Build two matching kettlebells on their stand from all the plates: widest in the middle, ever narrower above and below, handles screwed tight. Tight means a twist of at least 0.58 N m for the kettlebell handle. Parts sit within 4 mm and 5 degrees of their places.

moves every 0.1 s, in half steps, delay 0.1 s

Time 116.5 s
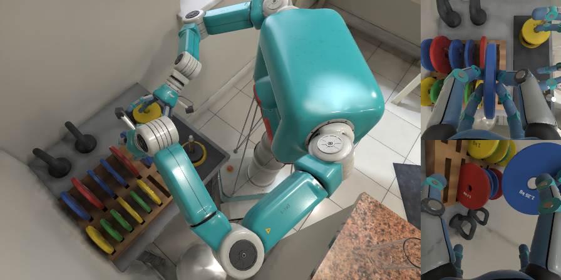C563 R454680360441544433441420500126t500422620i578500620m500578620r422500620e491674466 L451665331454582534501463593017t500514622i516500622m500484622r484500623e517648261

R520488465474502523500 Li469498476m499532476r533498474
R519488463474502523500 Li469498476m499532476r533498474
R518490466476500522500 Li469498476m499532476r533498474
R518492470479500520500 Lt500480486i469498476m499532476r533498474
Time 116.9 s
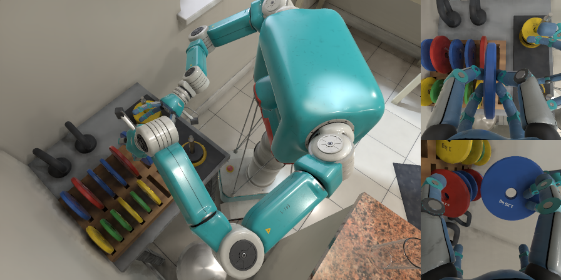C563 R457678352435520427455413517126t500422620i578500620m500578620r422500620e498688460 L451665331454582534501463593017t500514622i516500622m500484622r484500623e517648261

R514494475483500516500e530538475 Li469498476m499532476r533498474
R511494483488500511500 Li469498476m499532476r533498474
R507496492492500506500 Li469498476m499532476r533498474
R504496495496500505500 Li469498476m499532476r533498474
